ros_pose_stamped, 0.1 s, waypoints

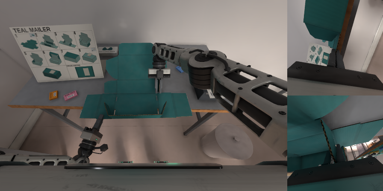R 453 -81 55, -62 -1 -78, 1 -100 0, 10. L 323 218 2, 97 -22 0, 0 0 -100, 2. Base. Head 0 56. Camera 111 0 519, 56 0 -83, 0 -100 0
right_pose: {position: {x: 0.4532, y: -0.0812, z: 0.0548}, orientation: {x: 0.944, y: 0.006, z: -0.331, w: 0.004}}
right_gripper: {position: 0.0101}
left_pose: {position: {x: 0.3229, y: 0.2183, z: 0.0015}, orientation: {x: -0.440, y: 0.553, z: -0.553, w: 0.441}}
left_gripper: {position: 0.0018}
base: {forward: 0.0000, left: 0.0000, turn_left: 0.000}
head: {pan: -0.002, tilt: 0.978}

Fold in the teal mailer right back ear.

right_pose: {position: {x: 0.4476, y: -0.0811, z: 0.0555}, orientation: {x: 0.938, y: 0.010, z: -0.348, w: 0.005}}
right_gripper: {position: 0.0100}
left_pose: {position: {x: 0.3159, y: 0.2184, z: 0.0015}, orientation: {x: -0.439, y: 0.554, z: -0.554, w: 0.439}}
left_gripper: {position: 0.0000}
base: {forward: -0.0003, left: 0.0000, turn_left: 0.000}
